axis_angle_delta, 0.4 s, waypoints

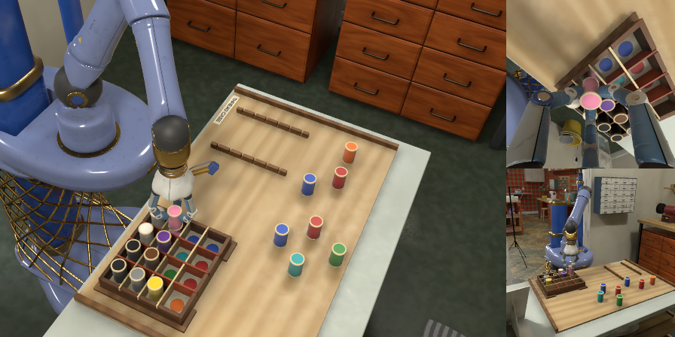R 399 -134 101, -1 0 -100, 33 -94 0, 27, tips 0 -21 146, 18 11 145, -20 11 146. Base. Camera 849 -806 1172, -25 61 -75, 90 43 6

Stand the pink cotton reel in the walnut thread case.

position: -0.1 0.1 -3.1; rotation: -0.10 -0.99 0.12 0.2; gripper: 1.2; thumb: 0.0 1.4 -0.7; index: -1.8 -1.1 -1.0; middle: 1.9 -1.1 -1.1
base: 0.0 0.0 0.0
